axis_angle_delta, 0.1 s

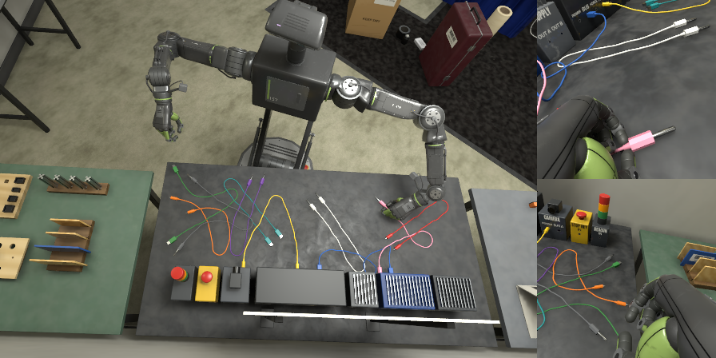R 360 -347 231, 4 38 -93, 100 -7 1, 4, tips 17 33 106, 18 61 108, 6 44 74, -10 40 66, -21 39 59. L 293 546 -4, -18 -32 -93, -87 49 0, 0, tips 18 -36 106, 19 -57 108, 6 -43 74, -10 -40 66, -22 -40 59. Base. Camera 867 107 1258, -40 -7 -92, -29 96 6

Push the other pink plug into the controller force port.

right position: 0.0 0.0 0.0; rotation: 0.95 0.30 -0.03 0.1; thumb: 0.0 0.0 0.0; index: 0.0 0.0 0.0; middle: 0.0 0.0 0.0; ring: 0.0 0.0 0.0; little: 0.0 0.0 0.0
left position: 0.0 0.0 -0.1; gripper: 0.0; thumb: 0.0 -0.5 -0.3; index: 0.1 0.7 -0.3; middle: 0.0 0.0 -0.3; ring: 0.0 0.0 -0.3; little: 0.1 0.0 -0.2
